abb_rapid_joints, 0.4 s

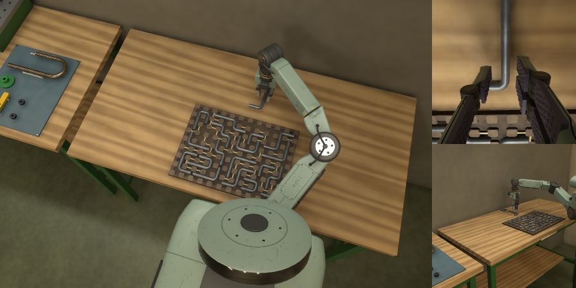R joints 32 110 -85 80 -71 98 51, 781 101 57, -1 0 -100, -1 -100 0, 30. Torso joints 578. Base. Camera 8 12 1332, 36 15 -92, 31 -95 -3
MoveAbsJ [32.1,110.1,-85.2,80.2,-70.7,98.2,51.0], vmax, fine, tool0;
g_MoveTo 30.3;
Set_torso [578.3];
Set_base [0.0,0.0,0.0];

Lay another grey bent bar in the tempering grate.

MoveAbsJ [31.8,109.4,-85.9,79.7,-71.7,97.2,50.5], vmax, fine, tool0;
g_MoveTo 30.2;
Set_base [0.0,0.2,0.0];
